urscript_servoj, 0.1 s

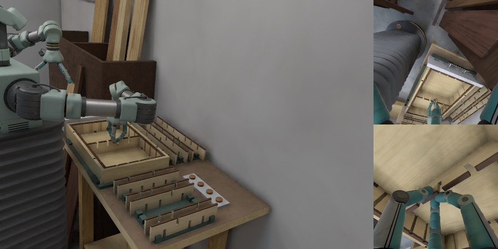R joints 85 33 -90 111 -126 105 -54, 444 -115 66, -3 3 -100, 16 -99 -4, 4, tips 0 -13 146, 0 7 141, -9 4 146. L joints 102 60 -70 126 -123 143 58, 355 287 265, 0 0 -100, 72 69 0, 142, tips 0 109 127, 95 -55 129, -95 -55 129. Torso joints 384. Base. Camera -367 -1246 715, 70 61 -37, 68 -72 11
servoj([1.4818, 0.5742, -1.5768, 1.9413, -2.2050, 1.8375, -0.9439]) # right
rq_move(248) # right
set_thumb([0.000, -0.013, 0.146]) # right
set_index([0.000, 0.007, 0.141]) # right
set_middle([-0.009, 0.004, 0.146]) # right
servoj([1.7758, 1.0498, -1.2189, 2.1981, -2.1445, 2.4957, 1.0189]) # left
rq_move(0) # left
set_thumb([0.000, 0.109, 0.127]) # left
set_index([0.095, -0.055, 0.129]) # left
set_middle([-0.095, -0.055, 0.129]) # left
set_torso([0.384])
set_base([0.000, 0.000, 0.0000])

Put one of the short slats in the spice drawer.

servoj([1.4763, 0.5714, -1.5673, 1.9529, -2.2280, 1.8559, -0.8425]) # right
rq_move(243) # right
set_thumb([0.000, -0.015, 0.146]) # right
set_index([0.002, 0.008, 0.141]) # right
set_middle([-0.011, 0.004, 0.146]) # right
set_index([0.096, -0.055, 0.128]) # left
set_middle([-0.096, -0.055, 0.128]) # left
set_base([0.000, 0.000, -0.0003])
